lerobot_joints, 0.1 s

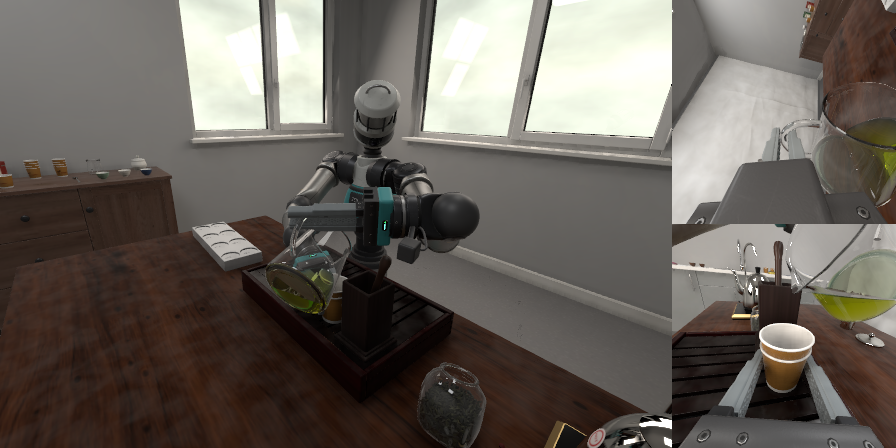R joints 64 -17 -66 50 91 -26 139, 479 366 87, 23 94 -24, 97 -24 0, 54. L joints 68 48 -2 46 103 -80 -132, 578 391 289, 74 -67 -4, -24 -21 -95, 10. Torso joints 47. Camera 819 763 438, -61 -72 -34, -77 64 2
{"right_j1.pos": 64.4, "right_j2.pos": -17.1, "right_j3.pos": -65.9, "right_j4.pos": 49.7, "right_j5.pos": 90.5, "right_j6.pos": -25.9, "right_j7.pos": 139.0, "right_grip.pos": 68, "left_j1.pos": 67.8, "left_j2.pos": 48.2, "left_j3.pos": -2.4, "left_j4.pos": 46.2, "left_j5.pos": 103.0, "left_j6.pos": -79.8, "left_j7.pos": -131.5, "left_grip.pos": 12, "t1.pos": 47.1}

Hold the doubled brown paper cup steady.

{"right_j1.pos": 64.4, "right_j2.pos": -17.0, "right_j3.pos": -66.0, "right_j4.pos": 49.8, "right_j5.pos": 90.5, "right_j6.pos": -25.9, "right_j7.pos": 139.2, "right_grip.pos": 64, "left_j1.pos": 67.9, "left_j2.pos": 48.2, "left_j3.pos": -2.5, "left_j4.pos": 46.3, "left_j5.pos": 103.0, "left_j6.pos": -79.8, "left_j7.pos": -131.3, "left_grip.pos": 0, "t1.pos": 47.2}
